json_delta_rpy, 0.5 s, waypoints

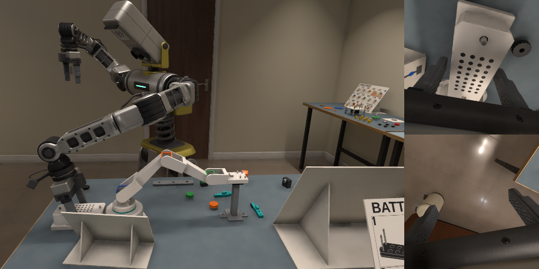R 292 -279 382, 0 0 -100, 0 100 0, 110. L 502 251 41, -21 17 -96, -61 -79 0, 74. Base. Camera 767 1010 513, -69 -67 -28, -70 71 4

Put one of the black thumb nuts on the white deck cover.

{"right": {"position": {"x": -0.2, "y": -0.3, "z": -0.4}}, "left": {"position": {"x": -22.5, "y": -65.2, "z": 49.3}, "rotation": {"roll": -6.3, "pitch": -0.4, "yaw": -21.1}, "grip": 0.45}, "base": {"forward": -0.1, "left": 0.0, "turn_left": 0.0}}
